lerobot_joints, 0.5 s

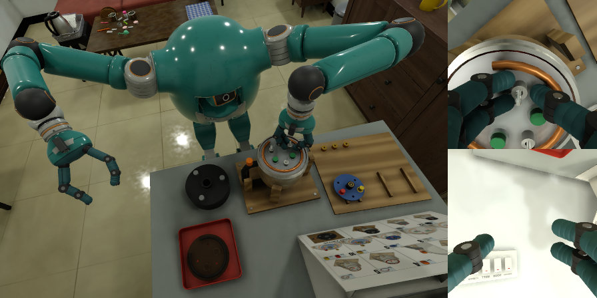R joints 103 131 -59 129 119 -36 -89, 478 -323 322, 75 39 -54, -46 89 0, 50, tips 0 -34 146, 12 33 147, -12 33 147. L joints 127 76 -73 122 -67 94 125, 407 169 201, -1 1 -100, 65 76 0, 13, tips 0 15 145, 12 -14 147, -12 -14 147. Torso joints 376. Base. Camera 745 -34 784, -54 1 -84, 19 97 -11
{"right_j1.pos": 102.7, "right_j2.pos": 131.2, "right_j3.pos": -59.5, "right_j4.pos": 129.5, "right_j5.pos": 119.2, "right_j6.pos": -35.8, "right_j7.pos": -89.2, "right_grip.pos": 40, "right_thumb_x.pos": 0.0, "right_thumb_y.pos": -33.7, "right_thumb_z.pos": 145.6, "right_index_x.pos": 11.5, "right_index_y.pos": 33.4, "right_index_z.pos": 146.5, "right_middle_x.pos": -11.5, "right_middle_y.pos": 33.1, "right_middle_z.pos": 146.6, "left_j1.pos": 126.7, "left_j2.pos": 76.1, "left_j3.pos": -73.4, "left_j4.pos": 121.9, "left_j5.pos": -66.6, "left_j6.pos": 94.0, "left_j7.pos": 125.0, "left_grip.pos": 10, "left_thumb_x.pos": 0.0, "left_thumb_y.pos": 15.4, "left_thumb_z.pos": 145.3, "left_index_x.pos": 11.5, "left_index_y.pos": -14.4, "left_index_z.pos": 146.6, "left_middle_x.pos": -11.5, "left_middle_y.pos": -14.1, "left_middle_z.pos": 146.9, "t1.pos": 375.8, "forward.pos": 0.0, "left.pos": 0.0, "turn_left.pos": 0.0}

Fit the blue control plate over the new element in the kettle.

{"right_j1.pos": 102.8, "right_j2.pos": 131.3, "right_j3.pos": -59.5, "right_j4.pos": 129.5, "right_j5.pos": 119.2, "right_j6.pos": -35.8, "right_j7.pos": -89.2, "right_grip.pos": 39, "right_thumb_x.pos": 0.0, "right_thumb_y.pos": -33.8, "right_thumb_z.pos": 145.5, "right_index_x.pos": 11.5, "right_index_y.pos": 33.3, "right_index_z.pos": 146.9, "right_middle_x.pos": -11.5, "right_middle_y.pos": 32.7, "right_middle_z.pos": 146.6, "left_j1.pos": 129.2, "left_j2.pos": 75.9, "left_j3.pos": -71.7, "left_j4.pos": 119.4, "left_j5.pos": -63.7, "left_j6.pos": 97.3, "left_j7.pos": 124.5, "left_grip.pos": 10, "left_thumb_x.pos": 0.0, "left_thumb_y.pos": 15.7, "left_thumb_z.pos": 145.9, "left_index_x.pos": 11.5, "left_index_y.pos": -14.8, "left_index_z.pos": 147.1, "left_middle_x.pos": -11.5, "left_middle_y.pos": -14.2, "left_middle_z.pos": 146.9, "t1.pos": 375.8, "forward.pos": 0.0, "left.pos": 0.0, "turn_left.pos": 0.0}
